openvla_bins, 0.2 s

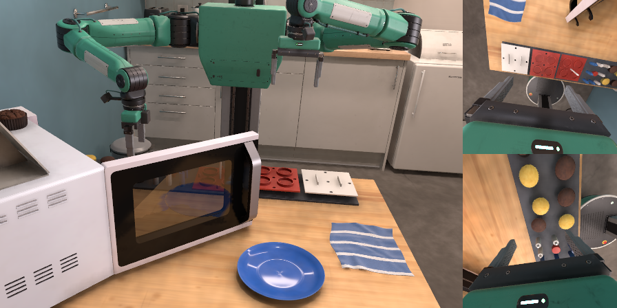R -296 -28 1276, -4 91 41, 8 -40 91, 105. L 180 -207 1163, -4 91 41, -100 -7 6, 110. Base. Camera 634, 4 -91 -41

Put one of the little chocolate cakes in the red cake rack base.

128 139 133 128 128 128 150 128 128 128 128 128 128 255 128 128 128
